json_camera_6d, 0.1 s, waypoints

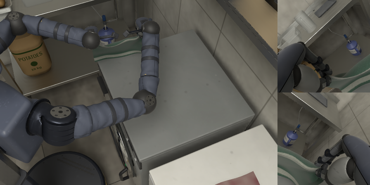R 7 -286 1376, -3 34 94, -22 -92 33, 0, tips 15 35 125, 25 47 125, 7 48 125, -10 43 56, -22 42 51. L -206 -242 1355, -3 34 94, 22 92 -33, 0, tips 14 -34 124, 23 -47 125, 7 -49 125, -11 -43 56, -22 -42 51. Camera 1136, -2 -55 -84
{"right": {"position": [0.007, -0.286, 1.376], "rotation": [-0.974, 0.201, -0.102, -0.224, -0.919, 0.326], "gripper": 0.000, "thumb": [0.015, 0.035, 0.125], "index": [0.025, 0.047, 0.125], "middle": [0.007, 0.048, 0.125], "ring": [-0.010, 0.043, 0.056], "little": [-0.022, 0.042, 0.051]}, "left": {"position": [-0.206, -0.242, 1.355], "rotation": [0.975, -0.196, 0.100, 0.219, 0.919, -0.327], "gripper": 0.000, "thumb": [0.014, -0.034, 0.124], "index": [0.023, -0.047, 0.125], "middle": [0.007, -0.049, 0.125], "ring": [-0.011, -0.043, 0.056], "little": [-0.022, -0.042, 0.051]}}

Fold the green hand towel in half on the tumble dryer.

{"right": {"position": [0.012, -0.266, 1.373], "rotation": [-0.974, 0.199, -0.106, -0.222, -0.925, 0.307], "gripper": 0.000, "thumb": [0.017, 0.053, 0.118], "index": [0.022, 0.039, 0.121], "middle": [0.006, 0.041, 0.121], "ring": [-0.010, 0.043, 0.056], "little": [-0.021, 0.042, 0.051]}, "left": {"position": [-0.202, -0.222, 1.351], "rotation": [0.976, -0.196, 0.099, 0.218, 0.913, -0.344], "gripper": 0.000, "thumb": [0.017, -0.048, 0.119], "index": [0.021, -0.040, 0.122], "middle": [0.006, -0.043, 0.121], "ring": [-0.011, -0.043, 0.056], "little": [-0.021, -0.041, 0.052]}}
